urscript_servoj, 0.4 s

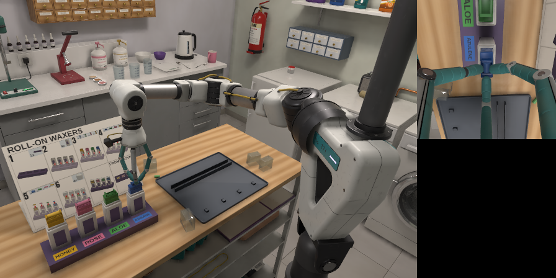R joints 67 62 -61 96 -100 99 -62, 506 -326 171, 0 0 -100, 4 -100 0, 11, tips 0 -12 200, 10 6 199, -10 6 200. Torso joints 442. Base. Camera 395 517 811, -13 -86 -49, -99 11 6
servoj([1.1669, 1.0798, -1.0596, 1.6705, -1.7483, 1.7340, -1.0833])
rq_move(239)
set_thumb([0.000, -0.012, 0.200])
set_index([0.010, 0.006, 0.199])
set_middle([-0.010, 0.006, 0.200])
set_torso([0.442])
set_base([0.000, 0.000, 0.0000])

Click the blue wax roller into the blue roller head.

servoj([1.1619, 1.0819, -1.0609, 1.6728, -1.7499, 1.7285, -1.0830])
set_thumb([0.000, -0.012, 0.199])
set_index([0.011, 0.006, 0.199])
set_middle([-0.011, 0.006, 0.199])
set_base([0.000, 0.000, 0.0003])
